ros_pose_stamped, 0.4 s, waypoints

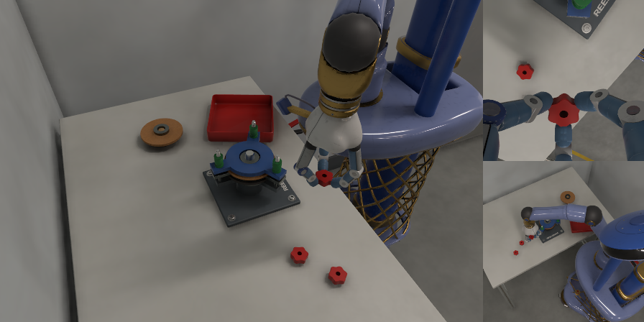R 376 362 159, 0 -1 -100, -100 -9 0, 26, tips 0 -21 145, 18 11 145, -19 11 145. Camera 673 758 647, -25 -68 -69, -94 35 -1
pose: {position: {x: 0.3755, y: 0.3618, z: 0.1591}, orientation: {x: 0.738, y: -0.675, z: 0.004, w: 0.003}}
gripper: {position: 0.0261}
thumb: {thumb_x: 0.0000, thumb_y: -0.0207, thumb_z: 0.1454}
index: {index_x: 0.0180, index_y: 0.0105, index_z: 0.1454}
middle: {middle_x: -0.0188, middle_y: 0.0108, middle_z: 0.1453}

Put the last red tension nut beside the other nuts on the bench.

pose: {position: {x: 0.3567, y: 0.4023, z: 0.0929}, orientation: {x: 0.620, y: -0.784, z: 0.000, w: -0.001}}
gripper: {position: 0.0116}
thumb: {thumb_x: 0.0000, thumb_y: -0.0099, thumb_z: 0.1404}
index: {index_x: 0.0063, index_y: 0.0037, index_z: 0.1398}
middle: {middle_x: -0.0048, middle_y: 0.0009, middle_z: 0.1374}
